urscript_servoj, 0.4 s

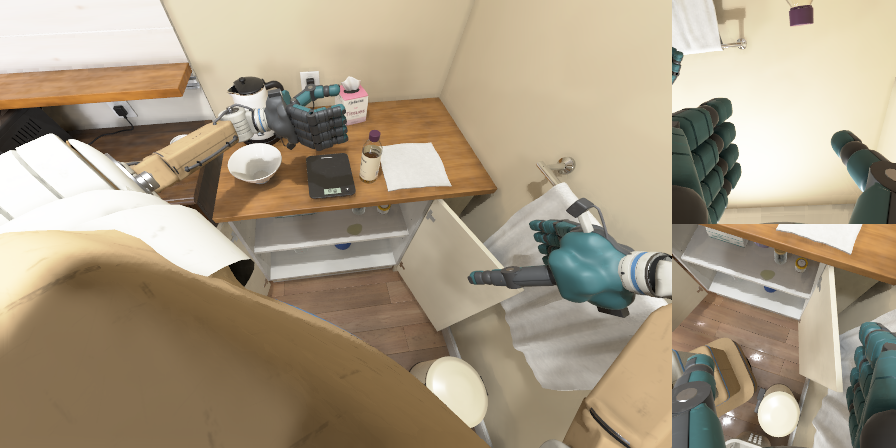R joints 17 11 121 40 -111 55, 477 -127 1116, 27 45 -85, 88 -47 3, 156, tips 0 -96 181, 43 93 184, 14 93 184, -14 93 184, -43 93 184. L joints -1 55 80 -21 57 -18, 547 417 1220, 68 -72 12, 72 69 9, 110, tips 0 69 180, 43 -67 184, 14 -67 184, -14 -67 184, -43 -67 184. Torso joints 707. Camera 73 47 1592, 43 33 -84, 61 -79 0
servoj([0.2957, 0.1876, 2.1173, 0.6955, -1.9382, 0.9527]) # right
rq_move(0) # right
set_thumb([0.000, -0.096, 0.181]) # right
set_index([0.043, 0.093, 0.184]) # right
set_middle([0.014, 0.093, 0.184]) # right
set_ring([-0.014, 0.093, 0.184]) # right
set_little([-0.043, 0.093, 0.184]) # right
servoj([-0.0131, 0.9578, 1.3889, -0.3750, 0.9977, -0.3224]) # left
rq_move(76) # left
set_thumb([0.000, 0.069, 0.180]) # left
set_index([0.043, -0.067, 0.184]) # left
set_middle([0.014, -0.067, 0.184]) # left
set_ring([-0.014, -0.067, 0.184]) # left
set_little([-0.043, -0.067, 0.184]) # left
set_torso([0.707])

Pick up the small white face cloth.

servoj([0.2958, 0.1853, 2.1169, 0.6937, -1.9402, 0.9512]) # right
servoj([-0.0691, 0.7819, 1.6117, -0.2267, 0.5615, -0.2074]) # left
set_thumb([0.000, 0.070, 0.180]) # left
set_index([0.043, -0.067, 0.183]) # left
set_middle([0.014, -0.067, 0.183]) # left
set_ring([-0.014, -0.067, 0.183]) # left
set_little([-0.043, -0.067, 0.183]) # left
